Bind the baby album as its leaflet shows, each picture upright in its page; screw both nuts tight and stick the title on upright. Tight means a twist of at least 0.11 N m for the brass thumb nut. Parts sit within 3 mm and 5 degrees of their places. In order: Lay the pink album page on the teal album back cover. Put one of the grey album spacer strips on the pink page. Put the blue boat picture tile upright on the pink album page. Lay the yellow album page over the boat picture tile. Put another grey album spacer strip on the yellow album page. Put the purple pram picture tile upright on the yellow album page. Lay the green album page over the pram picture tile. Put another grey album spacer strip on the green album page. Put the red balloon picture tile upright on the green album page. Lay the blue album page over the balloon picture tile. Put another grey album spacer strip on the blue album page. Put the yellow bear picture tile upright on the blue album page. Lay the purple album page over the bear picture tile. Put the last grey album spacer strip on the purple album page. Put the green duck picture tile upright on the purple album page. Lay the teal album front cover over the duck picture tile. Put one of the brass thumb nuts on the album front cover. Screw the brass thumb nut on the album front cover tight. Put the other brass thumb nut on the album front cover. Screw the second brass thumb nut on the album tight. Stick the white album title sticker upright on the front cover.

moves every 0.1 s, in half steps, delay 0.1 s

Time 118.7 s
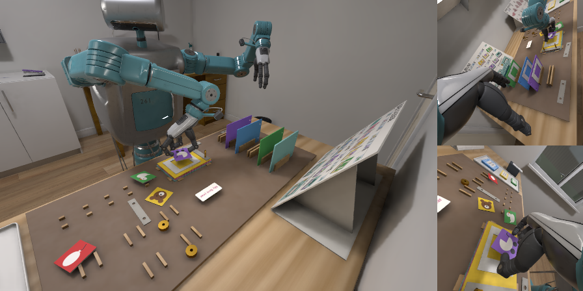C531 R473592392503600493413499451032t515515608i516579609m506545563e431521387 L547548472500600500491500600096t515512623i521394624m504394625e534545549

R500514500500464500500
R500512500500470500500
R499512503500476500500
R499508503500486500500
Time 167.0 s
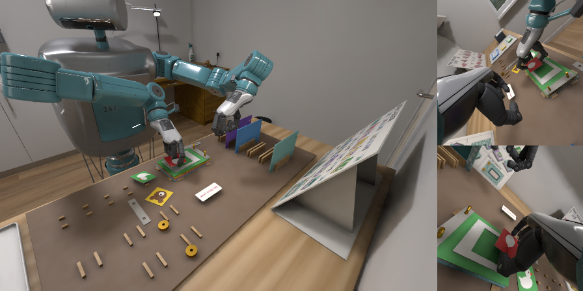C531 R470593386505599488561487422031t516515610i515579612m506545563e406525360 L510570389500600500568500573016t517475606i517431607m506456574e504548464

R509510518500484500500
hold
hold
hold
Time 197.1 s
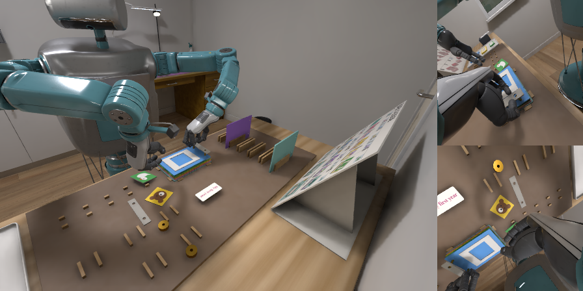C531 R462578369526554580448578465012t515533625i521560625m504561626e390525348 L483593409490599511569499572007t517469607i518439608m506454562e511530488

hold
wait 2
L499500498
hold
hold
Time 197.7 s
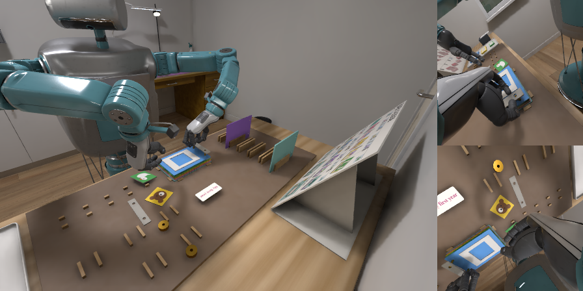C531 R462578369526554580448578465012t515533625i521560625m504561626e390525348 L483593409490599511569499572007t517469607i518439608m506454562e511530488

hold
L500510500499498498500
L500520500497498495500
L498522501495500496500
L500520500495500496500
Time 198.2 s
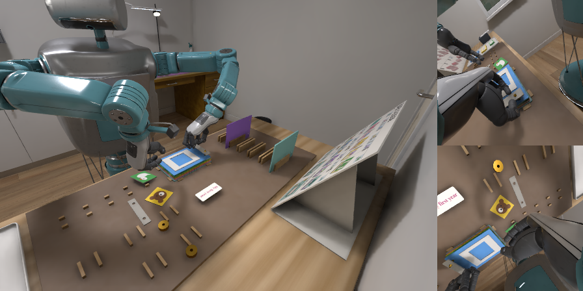C531 R462578369526554580448578465012t515533625i521560625m504561626e390525348 L483595409491599510569499573007t517469607i518439608m506454562e511531488

hold
L500504500
hold
hold
hold
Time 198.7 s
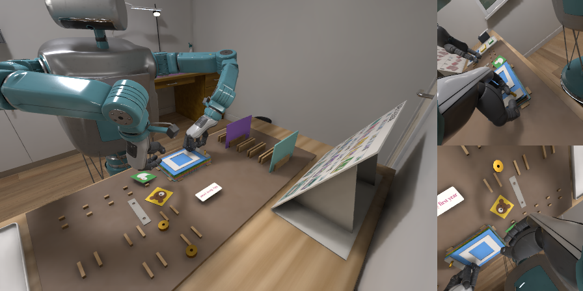C531 R462578369526554580448578465012t515533625i521560625m504561626e390525348 L483598409493599508569499573007t517469607i518439608m506454562e512532489

Lt500496498i501505498
Lt500499499i500502499
Lt500501500i500499500
Lt500502500
Lt500503501i500498500
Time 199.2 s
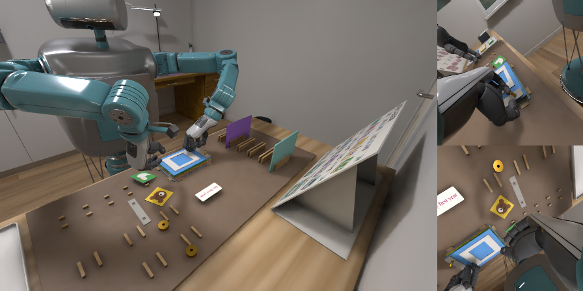C531 R462578369526554580448578465012t515533625i521560625m504561626e390525348 L483598409493599508569499573007t517469607i518439608m506454562e512532489

Lt500506501i499494500m500501503
Lt500505500i499493500m500501506
Lt500503499
Lm500500506
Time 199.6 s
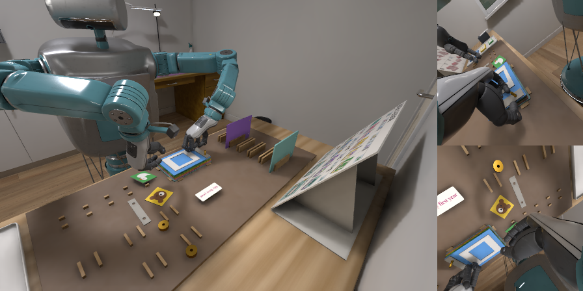C531 R462578369526554580448578465012t515533625i521560625m504561626e390525348 L483598409493599508569499573015t517475607i517433608m506456566e512532489

Lm500500506
L500498500m500501505
L500492500
L500482500m500501502
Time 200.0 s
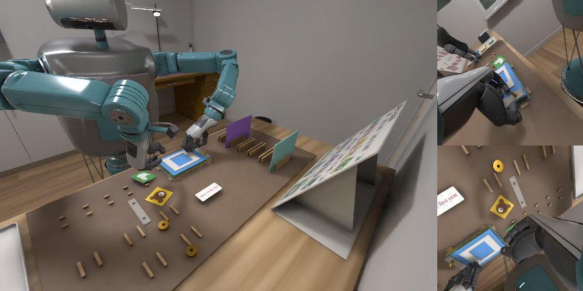C531 R462578369526554580448578465012t515533625i521560625m504561626e390525348 L483597409493599508569499573016t517475607i517431608m506456573e512532489

L500470500m500500501
L500460500
L500460500e498476504
L500466500
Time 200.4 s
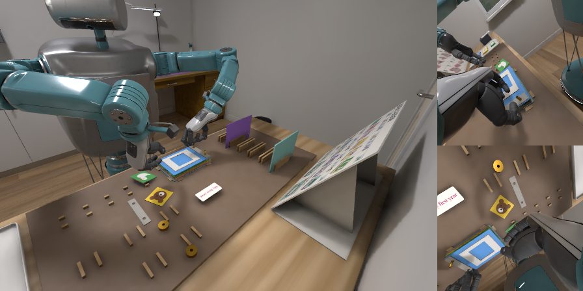C531 R462578369526554580448578465012t515533625i521560625m504561626e390525348 L483591409493599508569499573016t517475607i517431608m506457574e511529490

L500482500
L500494500
hold
hold
R491478501 L500490500t499505500i499495499
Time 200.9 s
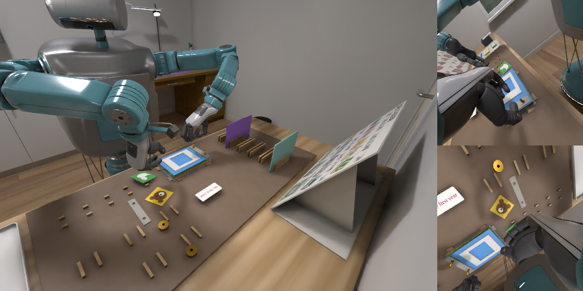C531 R462578369526554580448578465012t515533625i521560625m504561626e390525348 L483587409493599508569499573016t517475607i517431608m506456574e511526490

R482452502 L500482500t499510502i499489501
R462434503 L500486500t497510505i498487505
R441430504 Lt498509505
R425436505
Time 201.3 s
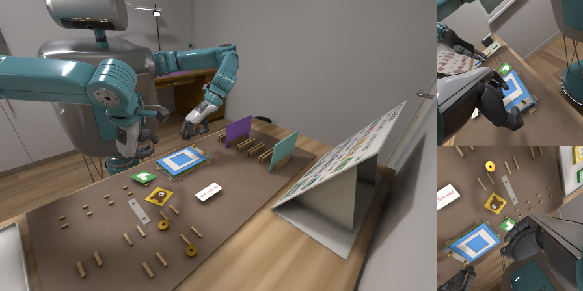C531 R458570369526554580448578465012t515533625i521560625m504561626e386521346 L483585409493599508569499573029t516483609i516422610m506456574e511526491

R416444505 Li500499501
R413452508
R414458506 Lt501501500
R428468505e433486495
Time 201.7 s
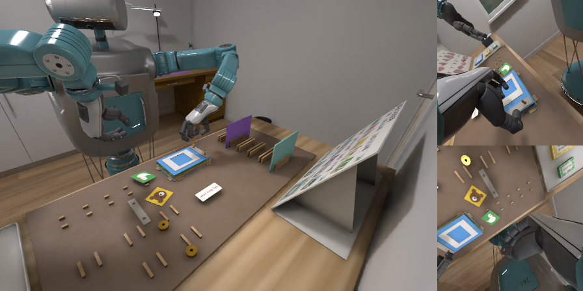C531 R438556371527554580448578465012t515533625i521560625m504561626e368515342 L483585409493599508569499573036t514488612i515418613m506456574e511526491

R447480505e450488499
R472490501
hold
R500500500
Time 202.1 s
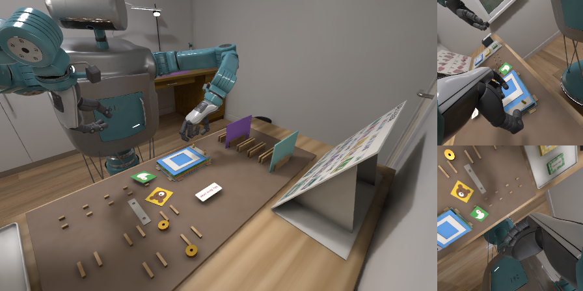C531 R429552371527554580448578465012t515533625i521560625m504561626e357513341 L483585409493599508569499573037t515489612i515418613m506456574e511526491

hold
hold
L500500493502498499500
L502502473500496496500
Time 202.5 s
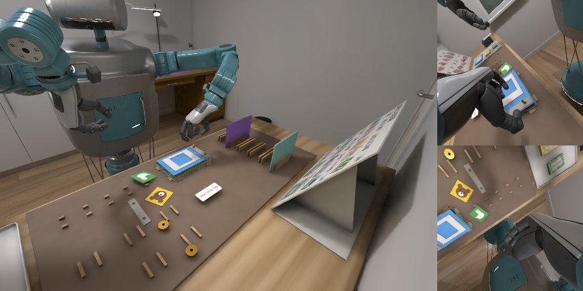C531 R429552371526554580448578465012t515533625i521560625m504561626e357513341 L483585409493599508569499573037t515489612i515418613m506456574e511526491

L504504446499492491500e494506457
L502504421500490488500e488512432
L494504400497486488500e480516416
L483502383495482489500e471522405
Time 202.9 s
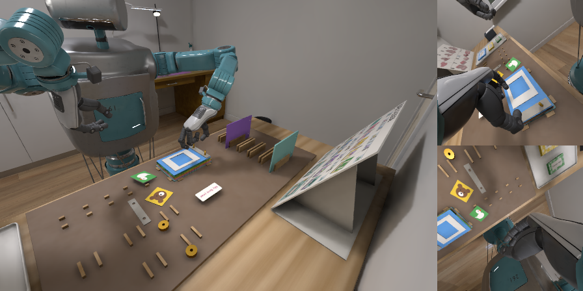C531 R429552371526554580448578465012t515533625i521560625m504561626e357513341 L484585395499600508564495577037t515489612i515418613m506456574e510527481

L471502374494478490500e461528400
L459502375491476494500e453532402
L448502384490476499500e448532410
L446504399492478503500e447532422
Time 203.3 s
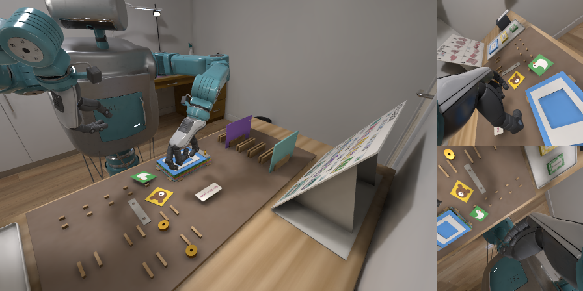C531 R429552371526554580448578465012t515533625i521560625m504561626e357513341 L478586369503600504550495586037t515489612i515418613m506456574e502532460

L449504419492480503500e451528436
L457502439495484503500e459520457
L472502463495490503500e474512474
L488502484e491508489
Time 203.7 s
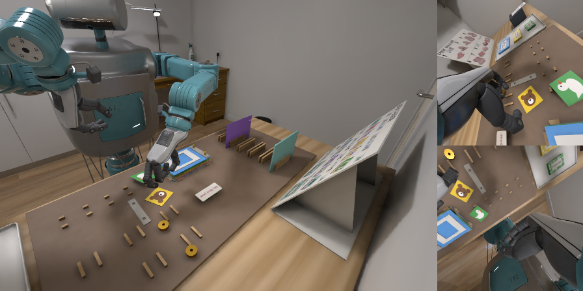C531 R429552371526554580448578465012t515533625i521560625m504561626e357513341 L468586354500600501540499592037t515489612i515418613m506456574e491538445

hold
L500500500500498500500
hold
hold
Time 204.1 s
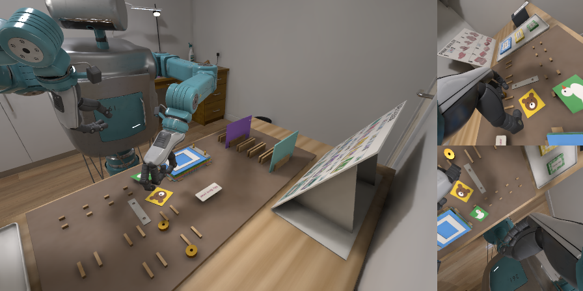C531 R429552371526554580448578465012t515533625i521560625m504561626e357513341 L467587352500600500537500593037t515489612i515418613m506456574e490539444

L500514500
L500534500
L502552499
L502558499
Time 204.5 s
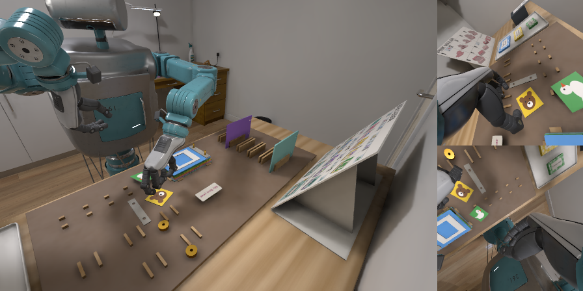C531 R429552371526554580448578465012t515533625i521560625m504561626e357513341 L467591352500600500537500593037t515489612i515418613m506456574e490541444

L500554500499500498500
L500544500
L500534500
L500526500
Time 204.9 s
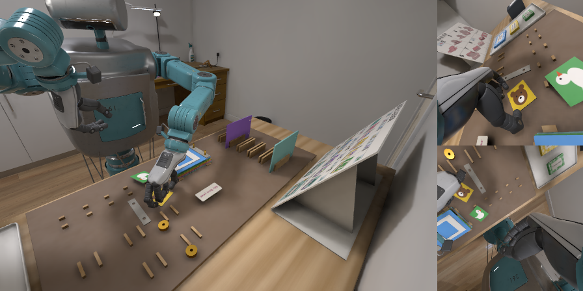C531 R429552371526554580448578465012t515533625i521560625m504561626e357513341 L467602352500600500537500593037t515489612i515418613m506456574e489547444

L500518500t500500501
Li500500501
hold
hold
hold
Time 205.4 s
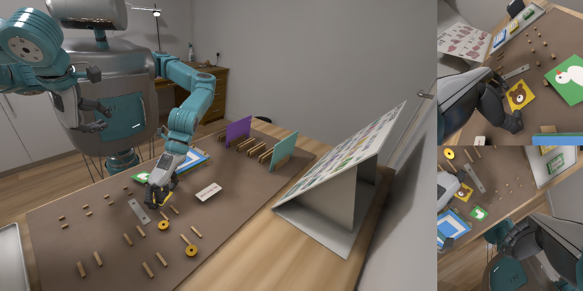C531 R428552371526554580448578465012t515533625i521560625m504561626e357513341 L467603352501600500537500593037t515489612i515418613m506456574e488548444

Lt500496496i500503496
Lt501494495i501505495
hold
Lt501495498i501505498
Lt500498500i500502500
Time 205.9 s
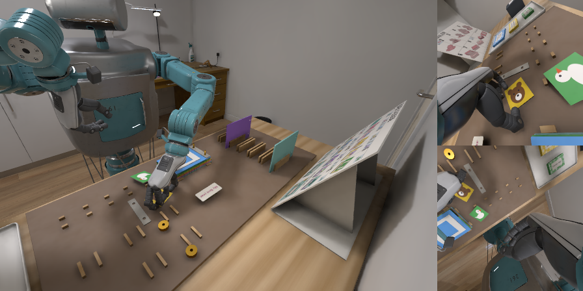C531 R429552371526554580448578465012t515533625i521560625m504561626e357513341 L467604352500600500537500593031t516485607i516420608m506456574e488549444

Lt500496500i500505500m500500498
Lm500500497
L500500500m500500497
L500494500m500500497
L500488500
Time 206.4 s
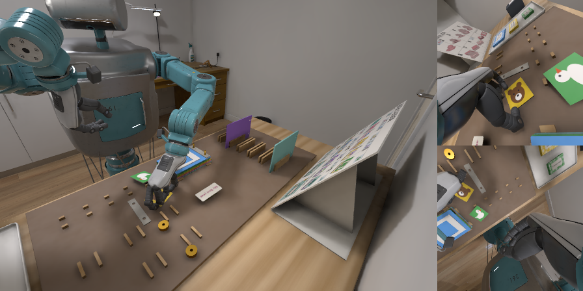C531 R429552371526554580448578465012t515533625i521560625m504561626e357513341 L467604352500600500537500593031t516485608i516420609m506456571e489549444

L500480500i501505499m500500497
L500474500e503480501
L500472500t500494499i501507499m500500497e503478501
L500482500
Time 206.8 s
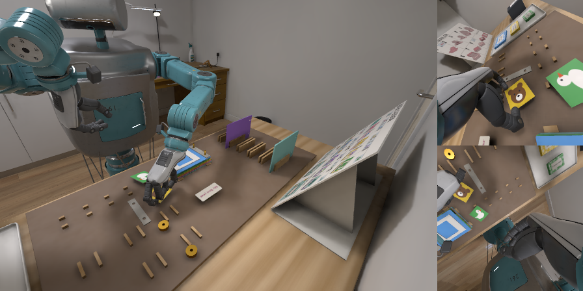C531 R429552371526554580448578465012t515533625i521560625m504561626e357513341 L467599352500600500537500593031t516485608i516421609m506456568e489546444

Lm500500497
hold
Li501507498m500500497
L499500503500498500500
L501494509501490502500
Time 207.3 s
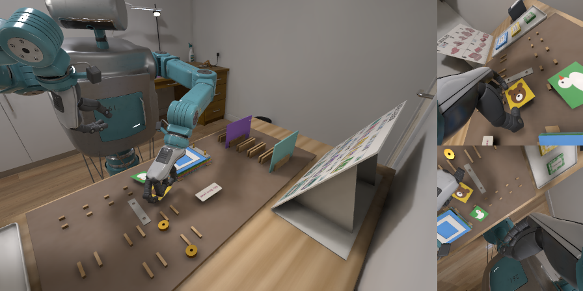C531 R429552371526554580448578465012t515533625i521560625m504561626e357513341 L467598352500600500537500593031t516485608i516421609m506456565e489545444

L504488514499480503500m500499499
L507484526499472503500
L508484540499466503500
L511486547499462503500
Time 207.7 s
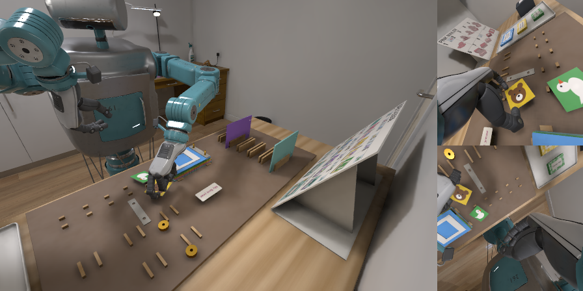C531 R429552371526554580448578465012t515533625i521560625m504561626e357513341 L468595355499600500524501597032t516485608i516421609m506456563e493542448

L511486552499460503500
L513488555499460503500e531474542
L512490556499460503500
L512492556500462504500
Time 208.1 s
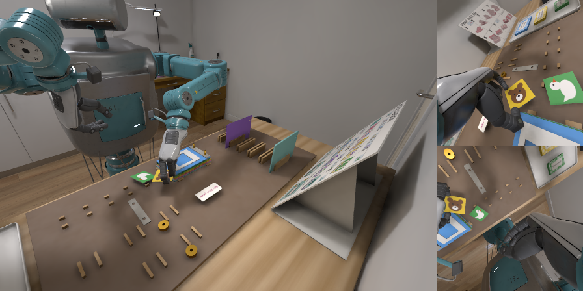C531 R429552371526554580448578465012t515533625i521560625m504561626e357513341 L470592366498600498496502600032t516485608i516421609m506455563e501537457

L513492558500462504500
L514494557499460503500
L513498555501460502500
L512500554502462503500
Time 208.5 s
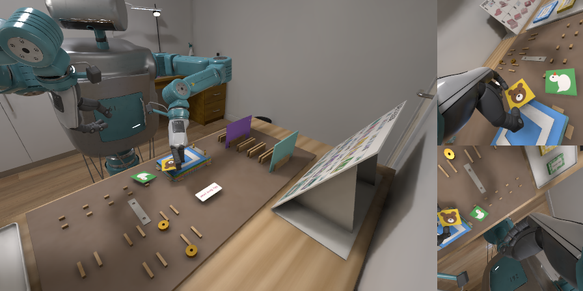C531 R429552371526554580448578465012t515533625i521560625m504561626e357513341 L473591378496600496467503594032t516485608i516421609m506455563e505535466

L511502552500462504500e509496522
L509506549499462503500
L509508544501462502500
L506512532501468502500
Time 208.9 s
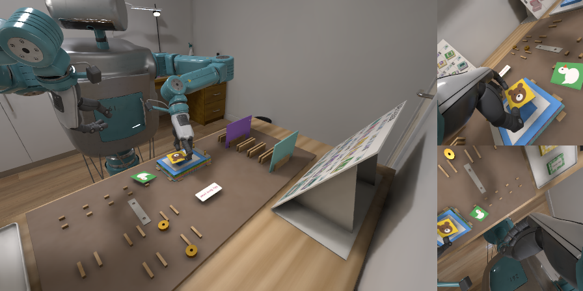C531 R429552371526554580448578465012t515533625i521560625m504561626e357513341 L475591390495600494442502581032t516485608i516421609m506455563e507535471

L504512518501478502500
L503508508501488502500
hold
hold
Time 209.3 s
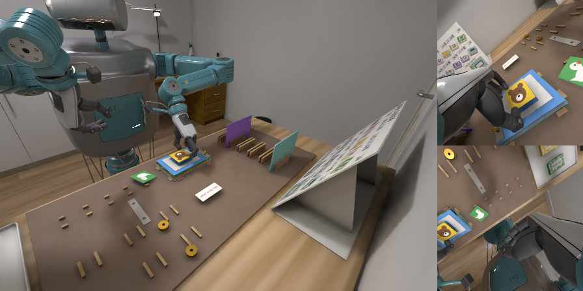C531 R429552371526554580448578465012t515533625i521560625m504561626e357513341 L476593394495600494428501570032t516485608i516421609m506455563e508537471

hold
hold
L498506501504500495500
L498512501506500491500
L500516500506500494500
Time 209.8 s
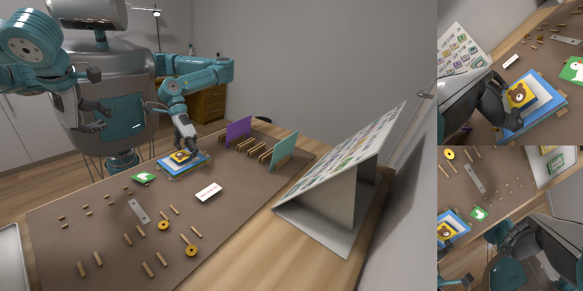C531 R429552371526554580448578465012t515533625i521560625m504561626e357513341 L476594395496600495428501569032t516485608i516421609m506455563e507537470

L500514500503500498500
L499510498
L496504498
hold
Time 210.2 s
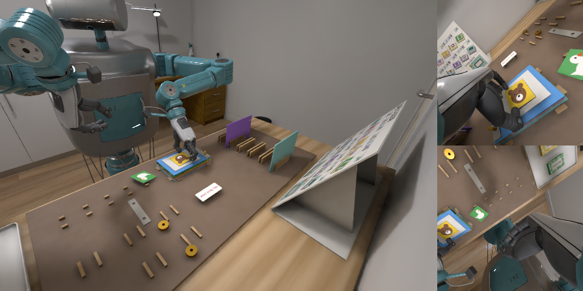C531 R429552371526554580448578465012t515533625i521560625m504561626e357513341 L476596395499600498428501570032t516485608i516421609m506455563e506538468

hold
hold
L500498500t500497499i500504499
L499496498t499500500i500501500
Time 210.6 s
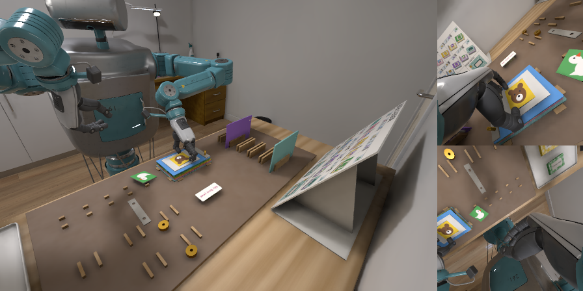C531 R429552371526554580448578465012t515533625i521560625m504561626e357513341 L476597394499600498428501570032t516485608i516421609m506455563e506538468

Lt500501501i500499501
L500496500t500502503i500498503
L500490500t500502503i500498503
L500480500t500502502m500501505
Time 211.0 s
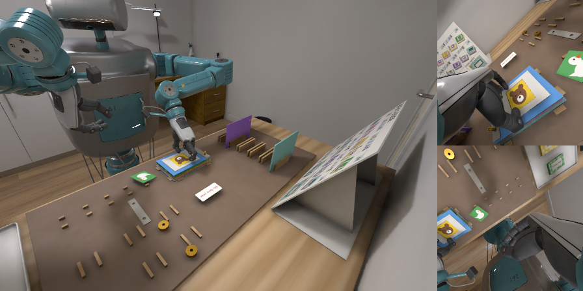C531 R429552371526554580448578465012t515533625i521560625m504561626e357513341 L475596394499600498428501570034t516486610i516419611m506455563e506538468

L500466500m500502507e498474501
L500454500m500502508e499466503
L500454500m500500506
L500464500m500499504
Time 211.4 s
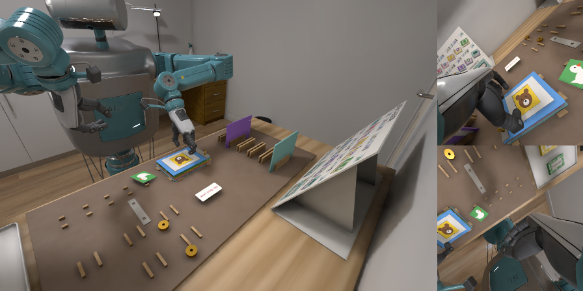C531 R429552371526554580448578465012t515533625i521560625m504561626e357513341 L475588394499600497428501570034t516488611i516419612m506458570e506533468

R500500500 L502478499m500499503
hold
L500500500
hold
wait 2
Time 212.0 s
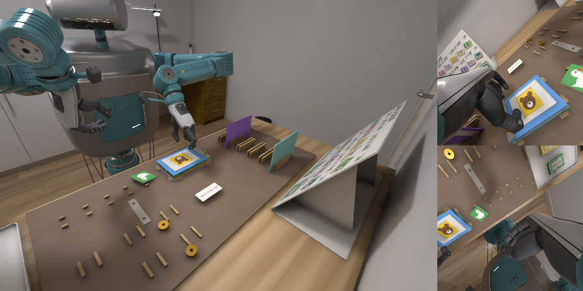C531 R429553371526554580448578465012t515533625i521560625m504561626e357513341 L476584394499600498428501570035t516488611i516419612m506456574e506530469

R500490500t500495500i500505500m500505500 L504472502
R500482500t500494500i500506500m500506500 L507440503
R500486500 L513414509
L520400513e502448529
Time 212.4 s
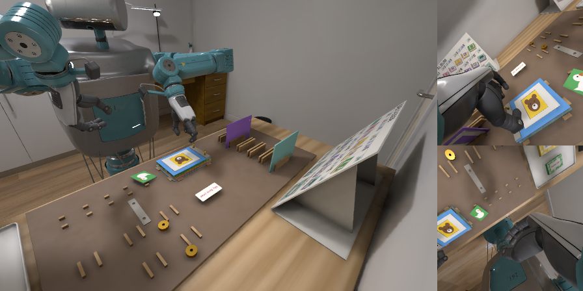C531 R429550371526554580448578465021t515529625i521565625m504565625e357512341 L476576395499600497428501570035t516488611i516419612m506456574e506527470

R500500500 L532396520e501444539
L538398523
L546402528
L552408531
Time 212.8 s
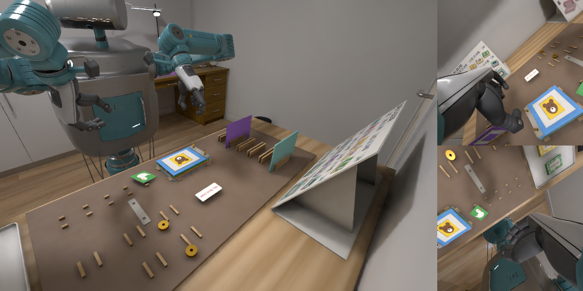C531 R428550371526554580448578465024t515528625i521566625m504566626e357512341 L483554399499600497428501570035t516488611i516419612m506456574e507517477

L557410535
L559412538
L562418539
L564424538e496478543
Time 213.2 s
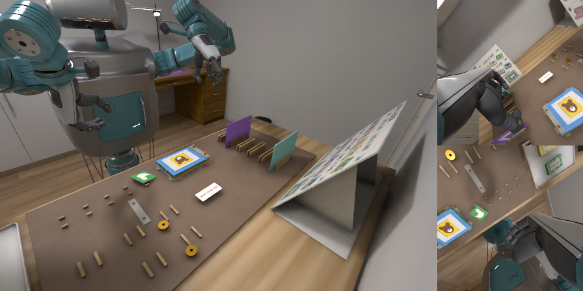C531 R428550371526554580448578465024t515528625i521566625m504566626e357512341 L496534407499600497428501570035t516488611i516419612m506456574e507511488

L556440533
L542456526
L521476515
R500500500
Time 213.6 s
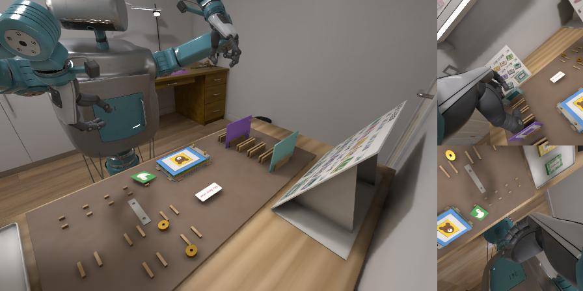C531 R429550371526554580448578465024t515528625i521566625m504566626e357512341 L506522414499600497428501570035t516488611i516419612m506456574e506508495

L502500499
hold
hold
R504500502500502500500
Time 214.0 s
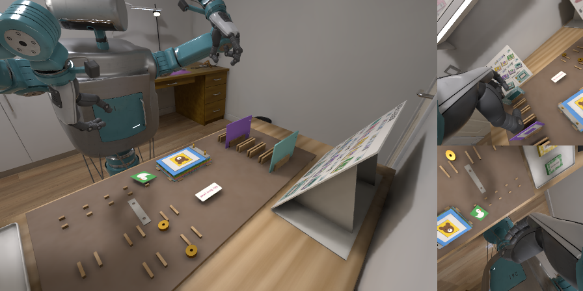C531 R429550371526554580448578465024t515528625i521566625m504566626e357512341 L507522414499600498428501570035t516488611i516419612m506456574e506508495

R511502507503508501500
R520506513507514500500
R532508520510520501500
R543510527514526500500
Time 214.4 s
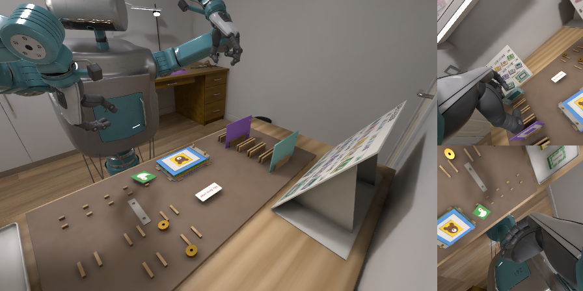C531 R432551373532551580445579471024t515528625i521566625m504566626e358513341 L507522414499600498428501570035t516488611i516419612m506456574e506508495

R553512535518534503500
R560512540524542504500
R566510546530548507500e528526496
R572510551536554513500e530536495
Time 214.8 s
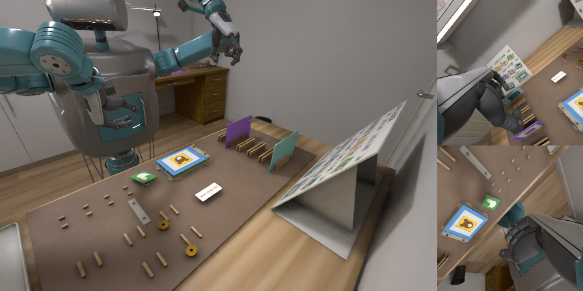C531 R445553381552541575439579499024t515528625i521566625m504566626e363515341 L507522414499600498428501570035t516488611i516419612m506456574e506508495

R576510557542558518500e534536498
R578508557551562525500e535538499
R580506556558566532500e536542501
R577504555564566538500e537546503
